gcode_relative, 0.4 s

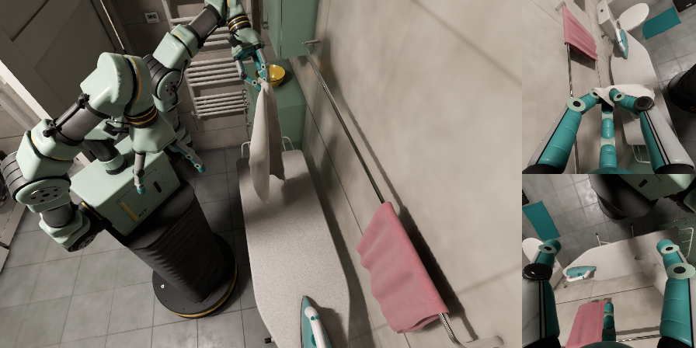R 312 38 1512, 0 0 -100, 0 100 0, 142, tips 0 -82 147, 71 41 147, -71 41 147. L 352 376 1552, 64 -31 -71, -54 -83 -13, 0, tips 0 8 147, 5 -6 147, -5 -6 148. Camera 746 -144 2005, -38 47 -80, 81 58 -4

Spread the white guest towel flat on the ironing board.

T2 G91 G1 X13.4 Y-5.2 Z-8.7 A4.1 B1.6 C-7.6 S40.4
